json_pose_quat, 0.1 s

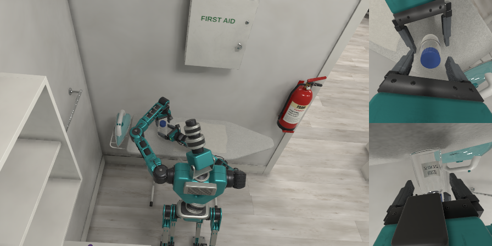R 541 232 953, 60 76 -25, -79 62 0, 93. L 552 245 1020, 0 0 -100, -46 89 0, 80. Camera -798 196 2576, 66 -5 -75, 2 -100 9
{"right": {"position": [0.541, 0.232, 0.953], "rotation": [0.550, -0.345, 0.712, 0.268], "gripper": 0.093}, "left": {"position": [0.552, 0.245, 1.020], "rotation": [0.001, -0.239, 0.971, 0.000], "gripper": 0.080}}

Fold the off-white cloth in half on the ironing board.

{"right": {"position": [0.514, 0.198, 0.965], "rotation": [0.550, -0.345, 0.711, 0.269]}, "left": {"position": [0.552, 0.245, 1.040], "gripper": 0.094}}
